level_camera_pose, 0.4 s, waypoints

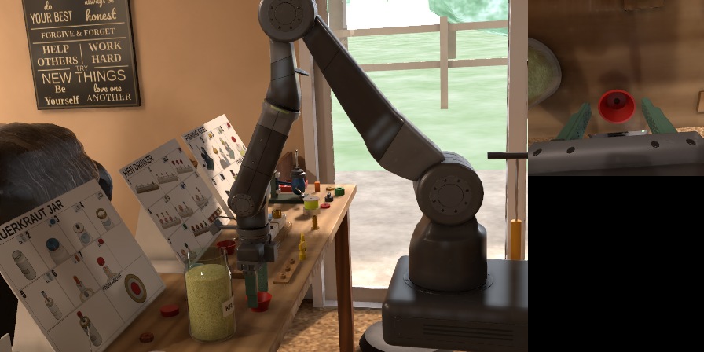R -52 574 1355, 0 100 0, 25 0 97, 74. Base. Camera 1409, -2 23 97, 100 7 0
R487643589500600500525500597074 B500500500

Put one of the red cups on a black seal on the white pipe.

R488645589
